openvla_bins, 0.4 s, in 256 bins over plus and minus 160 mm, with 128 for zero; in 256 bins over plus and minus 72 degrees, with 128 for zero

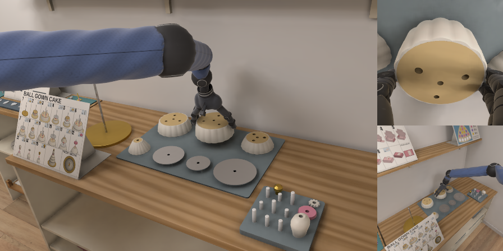R 107 -17 1442, 22 62 75, -91 -15 39, 147, tips 0 -86 178, 15 84 180, -15 83 179. Base. Camera 788, -10 -87 -49

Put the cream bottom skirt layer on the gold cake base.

127 124 126 128 128 128 221 128 128 128 128 128 128 128 128 128 128 128 128
